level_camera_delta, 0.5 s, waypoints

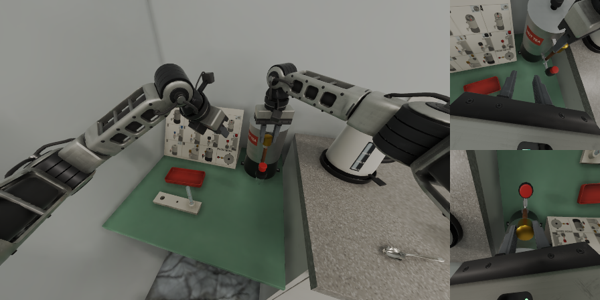R 154 316 439, 0 100 0, -100 0 1, 32. L -15 254 396, 39 79 48, 77 0 -63, 34. Base. Head 5 40. Camera 583, 0 64 77, 100 0 0

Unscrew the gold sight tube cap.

R500499501500499500511 L500500500 B500500500 E500499
